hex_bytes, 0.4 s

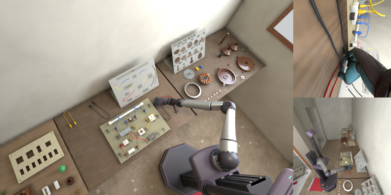R 215 1318 562, -34 64 69, -90 0 -44, 1, tips 17 35 106, 19 57 108, 6 44 64, -10 42 58, -21 42 52. Base. Camera 1323, 8 91 40, 100 -9 0

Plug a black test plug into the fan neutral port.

787806785800800800FFF8008008007F681180F8007FF8288037FF81B7FA7F381C800800800
